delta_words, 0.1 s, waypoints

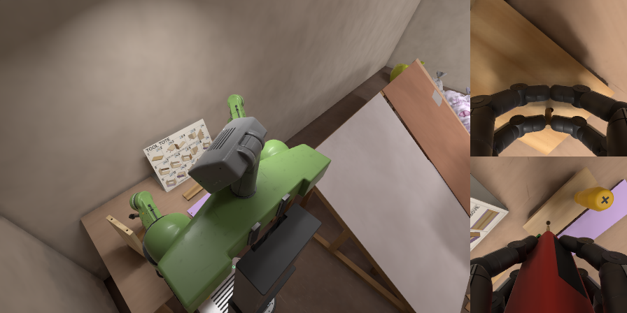R 33 932 1024, 3 100 -1, 100 -3 5, 21, tips 19 -18 145, 18 19 146, -18 16 145, -18 -16 145. L -386 1121 518, 0 100 0, -10 0 99, 0, tips 19 7 130, 18 -5 129, -18 -10 131, -18 10 131. Base. Camera 1158, 3 74 68, 100 -3 0

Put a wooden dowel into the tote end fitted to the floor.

R up 1 ccw 1 tipleft 1 close 14t497535479i504450465m504453464r504547464 L right 1 down 2 away 2 ccw 1t500499499i500503499m500506497r500494497 B500500500
